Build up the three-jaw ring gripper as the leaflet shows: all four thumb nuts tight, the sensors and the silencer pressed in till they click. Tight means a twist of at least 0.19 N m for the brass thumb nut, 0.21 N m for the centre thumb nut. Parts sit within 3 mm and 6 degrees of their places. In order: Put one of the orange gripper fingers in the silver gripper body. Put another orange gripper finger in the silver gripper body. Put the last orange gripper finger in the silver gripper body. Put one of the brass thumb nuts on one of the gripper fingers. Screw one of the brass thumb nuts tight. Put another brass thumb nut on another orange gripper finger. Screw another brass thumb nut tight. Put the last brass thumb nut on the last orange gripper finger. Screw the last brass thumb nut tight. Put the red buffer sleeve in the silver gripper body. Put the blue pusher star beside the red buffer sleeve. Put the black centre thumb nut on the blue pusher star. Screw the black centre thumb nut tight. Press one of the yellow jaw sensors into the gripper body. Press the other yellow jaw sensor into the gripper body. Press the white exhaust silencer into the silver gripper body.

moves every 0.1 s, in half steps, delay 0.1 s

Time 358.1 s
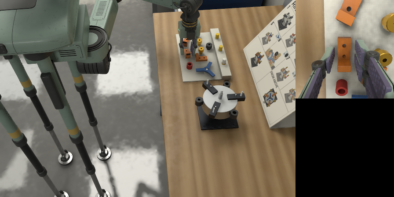C552 R532746509500600500599500513035e452693550

hold
R500498500500500500477
hold
hold
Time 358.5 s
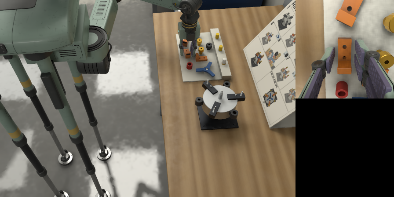C552 R532747509500600500599500513035e451693550

hold
hold
hold
hold
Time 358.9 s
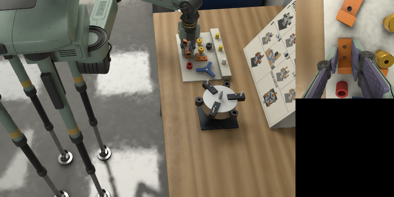C552 R532747509500600500599500513022e451693550

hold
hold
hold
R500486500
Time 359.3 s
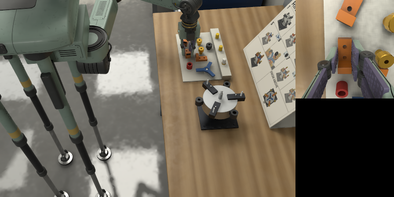C552 R532747509500600500599500513021e451693550

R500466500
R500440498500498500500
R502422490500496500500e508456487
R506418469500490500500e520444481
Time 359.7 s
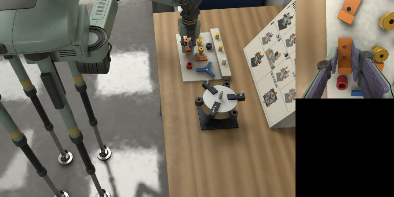C552 R532740509500600500599500513022e451690550

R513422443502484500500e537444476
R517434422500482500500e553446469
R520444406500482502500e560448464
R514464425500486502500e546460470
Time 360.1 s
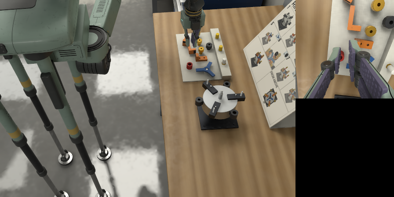C552 R534724499501600500597499522011e458679545

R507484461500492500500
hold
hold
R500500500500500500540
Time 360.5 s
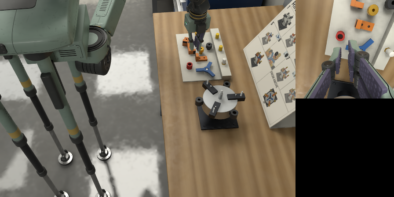C552 R536719489500600501596500529012e464674541

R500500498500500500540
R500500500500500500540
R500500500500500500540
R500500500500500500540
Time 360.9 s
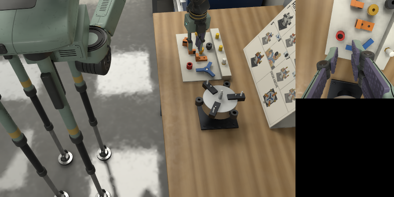C552 R536719489500600501596500529028e464674541

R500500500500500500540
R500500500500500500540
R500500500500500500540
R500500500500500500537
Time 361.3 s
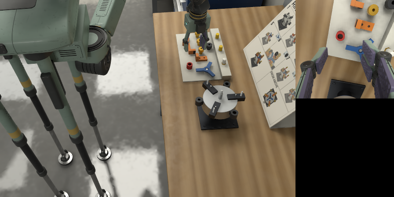C552 R536719489500600501596500529063e464674541

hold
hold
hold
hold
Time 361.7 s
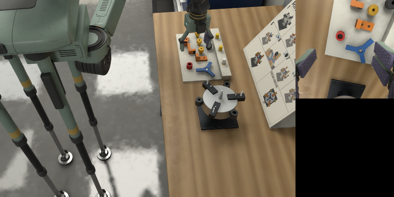C552 R536719489500600501596500529099e464674541

hold
R499496514500502500460
R498492530500506500460
R497492557500510500460
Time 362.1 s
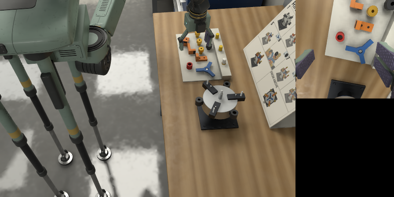C552 R536719490500600501596500528098e464674541

R496496575500516500460e466520518
R497500591500520500460e459524521
R496506599500522500460e459530521
R495530589500520500460e466538520
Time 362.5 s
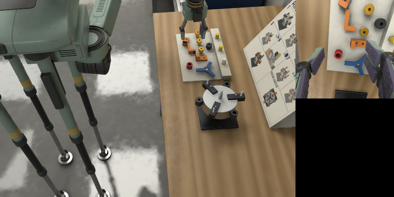C552 R535718506500600500599500517065e457678545

R497558571500516502460e472548521
R499576538500510500466e481544517
R499580514
R498562500
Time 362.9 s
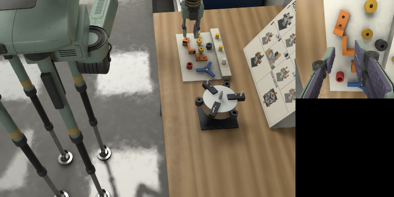C552 R534730519500600499600500507029e452687549

R500542498
R500520500
hold
hold
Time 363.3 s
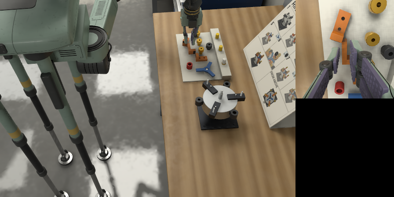C552 R534738518500600500600500507017e451692550

hold
R500508500
R500518500
R500530500
R502534498e500510502
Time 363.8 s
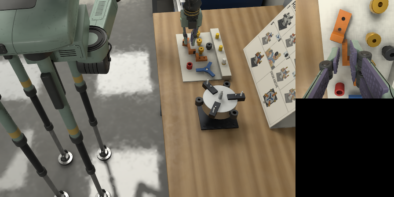C552 R534739518500600500600500507017e451693551

R500532498
R500524500
R500514500
hold
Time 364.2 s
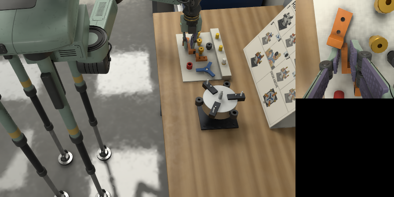C552 R534746518500600500600500507017e451696551

R500500500
R500500500500500500482
hold
R500500500
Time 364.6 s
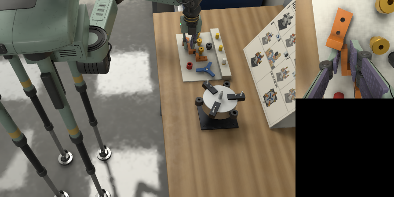C552 R534746518500600500600500507016e451696551

hold
hold
hold
hold
